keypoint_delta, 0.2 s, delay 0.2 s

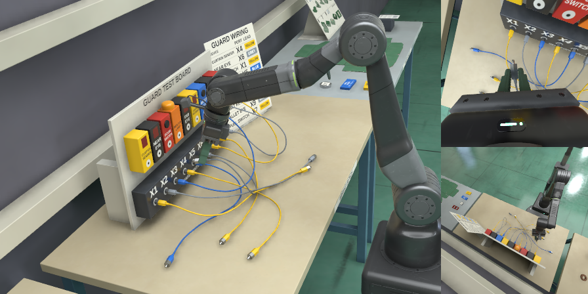R -120 702 1294, -37 93 0, 2 0 100, 15. Base. Camera 914, -5 46 89, 100 10 0

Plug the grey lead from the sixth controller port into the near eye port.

R453483511497498541508498509
